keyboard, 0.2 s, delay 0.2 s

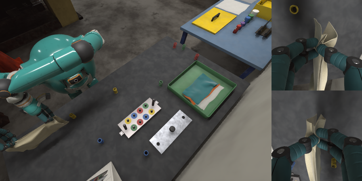R -604 584 86, 12 98 -13, -62 18 76, 0, tips 0 -5 142, 12 7 145, -12 7 145. L -463 584 203, 11 98 -14, 62 -18 -76, 0, tips 0 8 142, 12 -5 143, -12 -3 145. Base. Camera 777, -5 86 52, 100 5 0

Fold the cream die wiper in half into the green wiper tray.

R> d30 r8 w5 k2 q1 l2 L> d28 r9 w7 k2 l2 index 0 1 0
